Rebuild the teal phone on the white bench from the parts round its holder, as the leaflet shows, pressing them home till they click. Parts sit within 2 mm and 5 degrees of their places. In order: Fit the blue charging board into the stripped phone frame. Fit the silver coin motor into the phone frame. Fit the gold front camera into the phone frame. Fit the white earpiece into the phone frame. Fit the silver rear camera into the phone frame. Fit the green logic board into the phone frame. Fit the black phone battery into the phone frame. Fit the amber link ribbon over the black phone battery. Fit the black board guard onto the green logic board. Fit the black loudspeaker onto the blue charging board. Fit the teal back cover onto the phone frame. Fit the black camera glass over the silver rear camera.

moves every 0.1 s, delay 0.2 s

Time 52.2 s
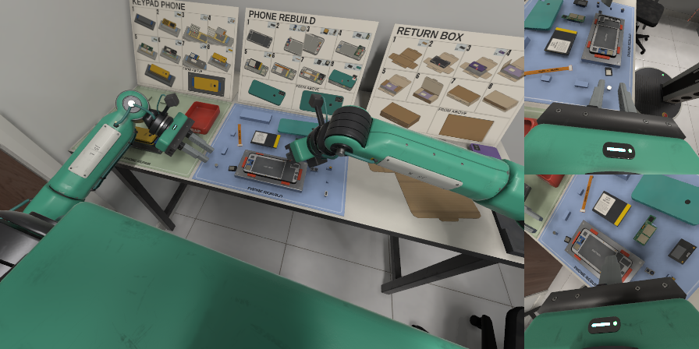C555 R520615351460582541585515551000e623579290 L463619356577560478473500404026e372616294

R523495496508483504500
R523495497508483505500
R523495497508484505500
R523494497508484505500
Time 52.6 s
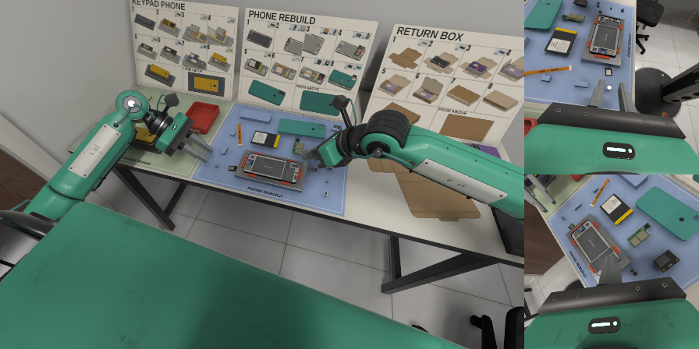C555 R529613350445574539568513572000e635580278 L463619356577560478473500404026e372616294

R523494496508483504500
R523494496508483504500
R522495496508483504500
R521496496508484504500
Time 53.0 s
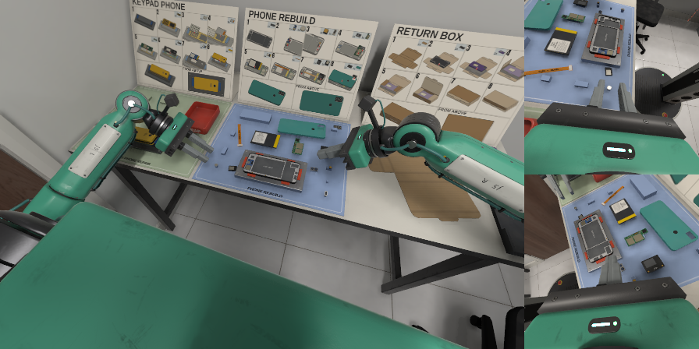C555 R539611349431565532548507588000e642580267 L463619356577560478473500404026e372616294

R518496497507487504500
R510497498504492502500
R503498498501497501500
R499499499
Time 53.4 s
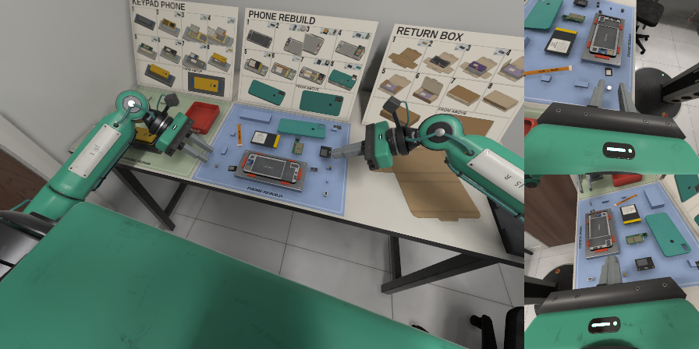C555 R547609348423559524530500595000e644584261 L463619356577560478473500404026e372616294

R500500499
hold
hold
R500500499
hold
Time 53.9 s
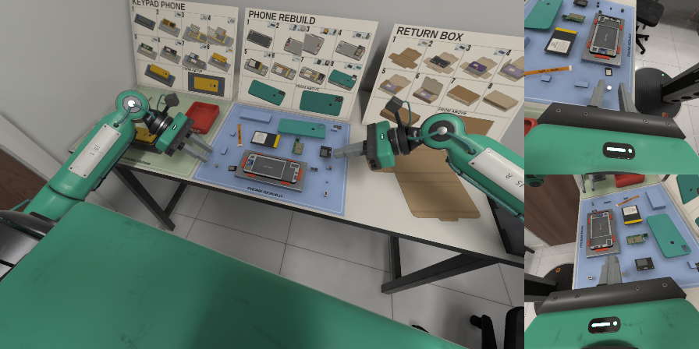C555 R547609348421558522527500596000e644585260 L463619356577560478473500404026e372616294

R500500499
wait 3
L504506499500501500497
L507512498500501499496
L509515498
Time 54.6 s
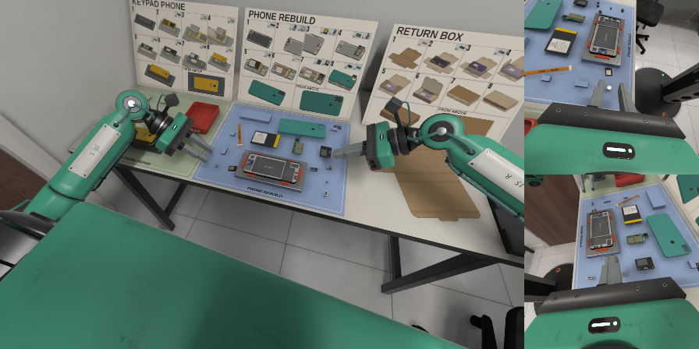C555 R547609348421558522527500596000e644585260 L463619356577560478473500404026e372616294

L508514498500500500497e508510499
L506511498
L504508497500500500497
L502504498
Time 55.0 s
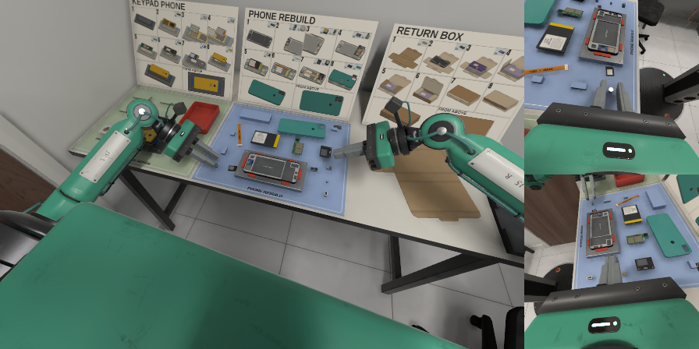C555 R547609348421558522527500596000e644585260 L466625355577559477472500404019e375619293

hold
hold
L500499499500500500497
L500499499500500500496
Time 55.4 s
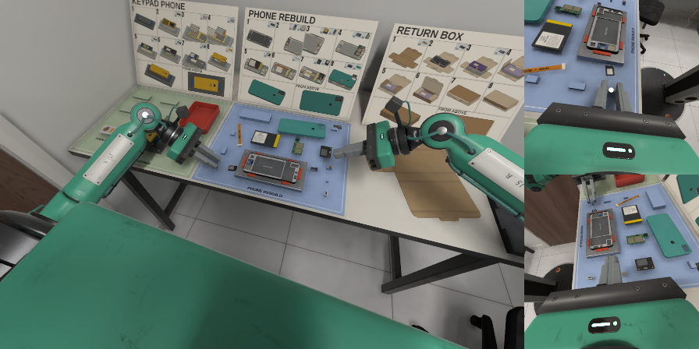C555 R547609348421558522527500596000e644585261 L467627355577559477472500404016e375621293

hold
L500499499500500500497
hold
hold
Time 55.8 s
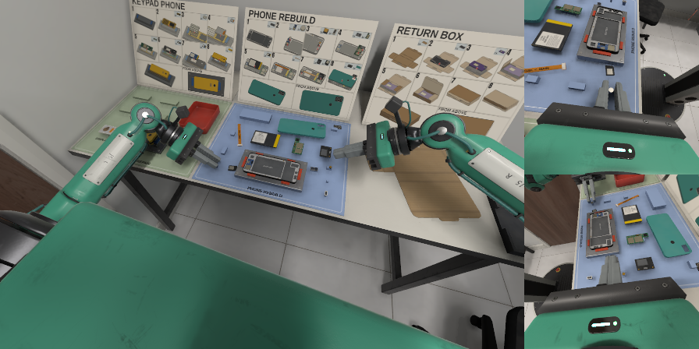C555 R547609348421558522527500596000e644585260 L467627355577559477472500404010e375621293

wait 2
L500492499
L502485500
L510479502
L520478504
L534483509
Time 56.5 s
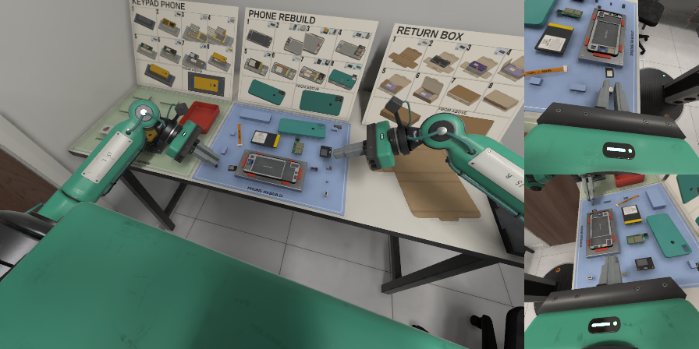C555 R547609348421558522527500596000e644585260 L467625355577559477472499404010e375620294

L544490512
L544496511e535511528
L538501509
L526507504
